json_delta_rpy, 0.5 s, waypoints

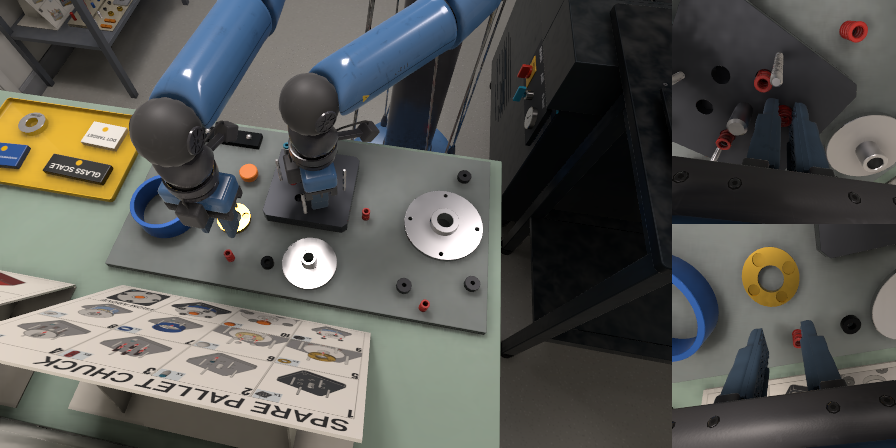R 622 -231 79, 0 0 -100, -9 100 0, 32. L 511 -104 48, 0 0 -100, 87 50 0, 13. Base. Camera 853 40 659, -44 -14 -89, -29 96 -1

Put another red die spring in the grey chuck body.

{"right": {"position": {"x": -0.1, "y": 0.2, "z": 0.0}}, "left": {"position": {"x": 0.0, "y": 0.0, "z": -0.6}, "rotation": {"roll": -0.1, "pitch": -0.1, "yaw": -0.3}, "grip": 0.30}, "base": {"forward": 0.2, "left": 0.1, "turn_left": 0.0}}
